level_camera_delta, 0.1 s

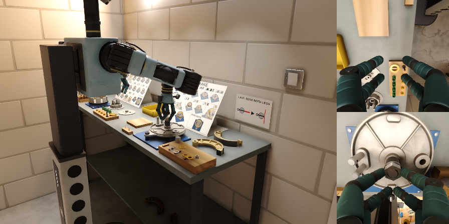R -17 416 1279, -8 99 -7, 64 -1 -77, 22, tips 18 -19 131, 19 19 131, -19 8 127, -19 -8 127. L -300 327 1526, -1 100 0, -81 0 -59, 32, tips 19 24 131, 19 -24 131, -19 -24 131, -19 23 131. Base. Camera 527, 0 29 96, 100 0 0

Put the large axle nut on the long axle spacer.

R501500500500500500485t500505498i499491497m500500500r500500500 L500500500500500500500t500501500i500500500m500499500r500501500 B500500500
